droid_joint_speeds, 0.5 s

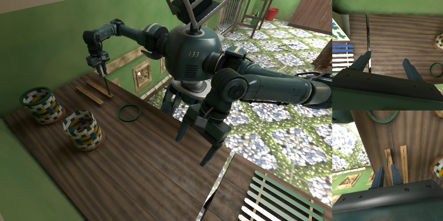R joints 105 99 -93 127 -85 101 -61, 293 -415 188, 0 0 -100, 100 1 0, 21. L joints 128 59 -106 106 -79 81 31, 487 268 322, 38 -10 -92, -25 -97 0, 90. Torso joints 351. Base. Camera 718 337 732, -56 -39 -74, -59 81 2

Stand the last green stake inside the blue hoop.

[-0.08, 0.00, -0.07, 0.00, -0.08, -0.13, -0.01, 0.81, 0.00, 0.00, 0.00, 0.00, 0.00, 0.00, 0.00, 0.19, 0.000, 0.000, 0.000, 0.000]
